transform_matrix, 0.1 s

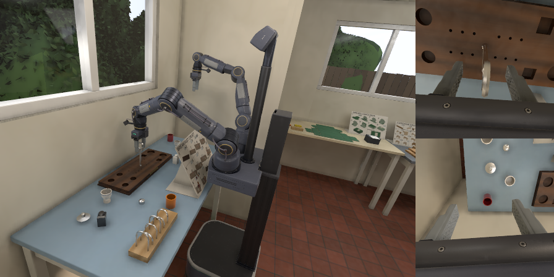R 500 -319 462, 0 0 -100, -18 98 0, 77. L 582 212 153, 0 0 -100, 12 -99 0, 61. Base. Camera -175 1153 721, 31 -87 -37, -92 -38 11
right matrix: -0.984 -0.179 0.004 0.500 -0.179 0.984 0.002 -0.319 -0.004 0.001 -1.000 0.462; gripper: 0.077
left matrix: 0.993 0.117 -0.002 0.582 0.117 -0.993 0.001 0.212 -0.002 -0.002 -1.000 0.153; gripper: 0.061
base: 0.000 0.000 0.000

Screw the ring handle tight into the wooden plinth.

right matrix: -0.984 -0.179 0.004 0.500 -0.179 0.984 0.002 -0.319 -0.005 0.001 -1.000 0.462
left matrix: 0.912 0.410 -0.003 0.582 0.410 -0.912 0.001 0.212 -0.002 -0.002 -1.000 0.152
